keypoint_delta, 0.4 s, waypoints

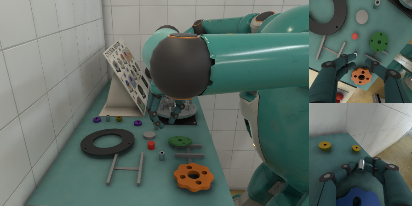R 151 432 1219, 69 51 52, 71 -33 -62, 20, tips 0 -20 145, 12 17 147, -12 17 146. L 32 332 642, 0 100 0, 91 0 42, 21, tips 0 20 146, 12 -18 147, -12 -19 147. Base. Camera 452, 0 39 92, 100 0 0

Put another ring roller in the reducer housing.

R501502500510497490491505506t500506500i500493500m500493500 L500500500t500500500i500500500m500500500 B500500500
